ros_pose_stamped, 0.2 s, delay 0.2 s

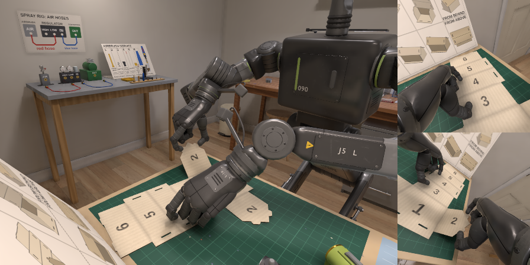R 516 -110 54, 0 0 -100, 100 0 0, 32, tips 17 15 108, 15 80 109, 6 45 63, -10 42 57, -22 42 51. L 629 41 9, 0 -43 -90, -100 0 0, 40, tips 15 -9 115, 15 -85 116, 6 -44 74, -10 -40 66, -21 -39 60. Base. Camera 864 348 339, -59 -72 -38, -78 62 3
right_pose: {position: {x: 0.5161, y: -0.1101, z: 0.0544}, orientation: {x: 0.708, y: 0.706, z: -0.001, w: 0.001}}
right_gripper: {position: 0.0322}
right_thumb: {thumb_x: 0.0167, thumb_y: 0.0150, thumb_z: 0.1082}
right_index: {index_x: 0.0154, index_y: 0.0796, index_z: 0.1092}
right_middle: {middle_x: 0.0062, middle_y: 0.0447, middle_z: 0.0626}
right_ring: {ring_x: -0.0104, ring_y: 0.0418, ring_z: 0.0568}
right_little: {little_x: -0.0217, little_y: 0.0416, little_z: 0.0515}
left_pose: {position: {x: 0.6288, y: 0.0408, z: 0.0089}, orientation: {x: 0.689, y: -0.690, z: 0.154, w: 0.156}}
left_gripper: {position: 0.0403}
left_thumb: {thumb_x: 0.0147, thumb_y: -0.0088, thumb_z: 0.1152}
left_index: {index_x: 0.0146, index_y: -0.0846, index_z: 0.1163}
left_middle: {middle_x: 0.0061, middle_y: -0.0435, middle_z: 0.0742}
left_ring: {ring_x: -0.0098, ring_y: -0.0401, ring_z: 0.0662}
left_little: {little_x: -0.0211, little_y: -0.0389, little_z: 0.0601}
base: {forward: 0.0000, left: 0.0000, turn_left: 0.000}

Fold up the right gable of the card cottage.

right_pose: {position: {x: 0.5158, y: -0.1079, z: 0.0571}, orientation: {x: 0.708, y: 0.706, z: 0.000, w: -0.001}}
right_gripper: {position: 0.0173}
right_thumb: {thumb_x: 0.0161, thumb_y: 0.0180, thumb_z: 0.1074}
right_index: {index_x: 0.0159, index_y: 0.0762, index_z: 0.1088}
right_middle: {middle_x: 0.0062, middle_y: 0.0448, middle_z: 0.0624}
right_ring: {ring_x: -0.0106, ring_y: 0.0420, ring_z: 0.0566}
right_little: {little_x: -0.0210, little_y: 0.0409, little_z: 0.0518}
left_pose: {position: {x: 0.6283, y: 0.0412, z: 0.0044}, orientation: {x: 0.690, y: -0.690, z: 0.153, w: 0.155}}
left_gripper: {position: 0.0407}
left_thumb: {thumb_x: 0.0126, thumb_y: -0.0084, thumb_z: 0.1155}
left_index: {index_x: 0.0155, index_y: -0.0848, index_z: 0.1164}
left_middle: {middle_x: 0.0062, middle_y: -0.0434, middle_z: 0.0747}
left_ring: {ring_x: -0.0099, ring_y: -0.0402, ring_z: 0.0666}
left_little: {little_x: -0.0208, little_y: -0.0389, little_z: 0.0600}
